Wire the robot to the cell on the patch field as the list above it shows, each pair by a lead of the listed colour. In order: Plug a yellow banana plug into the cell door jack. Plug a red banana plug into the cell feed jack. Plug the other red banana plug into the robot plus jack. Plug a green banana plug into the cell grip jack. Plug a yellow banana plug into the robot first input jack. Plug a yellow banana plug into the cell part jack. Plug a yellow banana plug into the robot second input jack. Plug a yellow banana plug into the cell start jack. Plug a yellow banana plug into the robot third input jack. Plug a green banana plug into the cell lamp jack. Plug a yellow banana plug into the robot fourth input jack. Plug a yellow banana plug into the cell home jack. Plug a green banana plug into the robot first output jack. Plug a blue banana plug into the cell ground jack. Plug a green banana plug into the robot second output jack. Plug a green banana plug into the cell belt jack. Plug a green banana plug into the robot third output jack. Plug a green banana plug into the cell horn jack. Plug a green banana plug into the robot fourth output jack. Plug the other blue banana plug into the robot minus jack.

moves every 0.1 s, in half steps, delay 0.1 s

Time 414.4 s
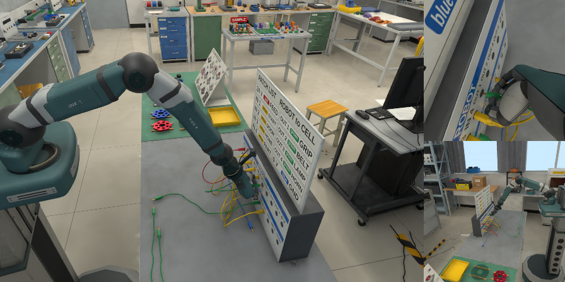C536 R542686430550557565516567428002t518535606i519558608m506545563e454568409

Rt502511495i502489494
Rt501506497i501493496
Rt501507496i500491494
R506500503t502511495i501488493
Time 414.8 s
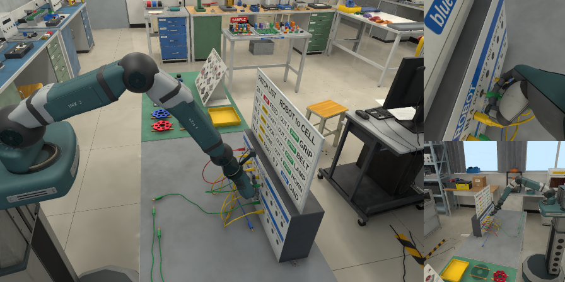C536 R542686430550557565516567428002t518535606i519558609m506545563e454568409

R511500506t501507497i501491495
R517498507502502498500t502509496i501490494
R519496509t502511495i501488493
R519496509502502498500t503513494i502487492
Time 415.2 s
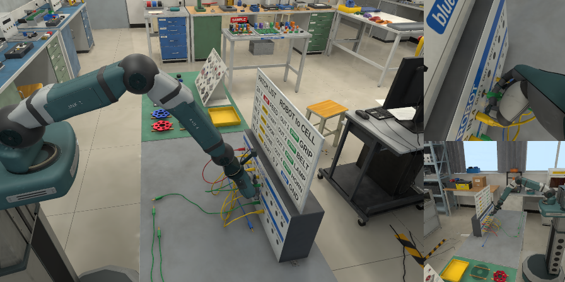C536 R543686431551557565516568428002t518535606i519558608m506545563e455570409

R519494509t503514493i502485491
R519492507t503516491i502484489
R518494503i504483489
R520496503
